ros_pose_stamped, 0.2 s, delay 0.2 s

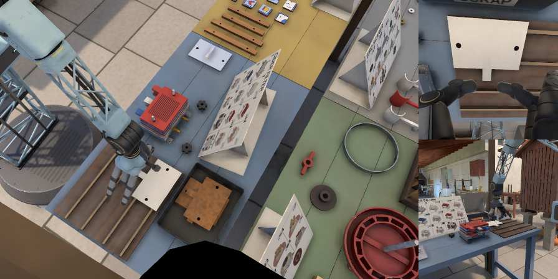R 730 -10 66, 0 -4 -100, -9 -100 4, 39, tips 0 -35 159, 30 121 161, 0 27 160, -30 125 157. Base. Camera 1105 -264 1222, -16 38 -91, 89 45 3
pose: {position: {x: 0.7296, y: -0.0102, z: 0.0662}, orientation: {x: 0.999, y: -0.043, z: -0.001, w: 0.021}}
gripper: {position: 0.0386}
thumb: {thumb_x: 0.0000, thumb_y: -0.0347, thumb_z: 0.1588}
index: {index_x: 0.0303, index_y: 0.1207, index_z: 0.1606}
middle: {middle_x: 0.0000, middle_y: 0.0272, middle_z: 0.1600}
ring: {ring_x: -0.0303, ring_y: 0.1246, ring_z: 0.1568}
base: {forward: 0.0000, left: 0.0000, turn_left: 0.000}

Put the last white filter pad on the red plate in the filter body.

pose: {position: {x: 0.7311, y: -0.0110, z: 0.0313}, orientation: {x: 0.999, y: -0.043, z: -0.001, w: 0.021}}
gripper: {position: 0.0352}
thumb: {thumb_x: 0.0000, thumb_y: -0.0307, thumb_z: 0.1579}
index: {index_x: 0.0303, index_y: 0.1251, index_z: 0.1566}
middle: {middle_x: 0.0000, middle_y: 0.0277, middle_z: 0.1602}
ring: {ring_x: -0.0303, ring_y: 0.1254, ring_z: 0.1570}
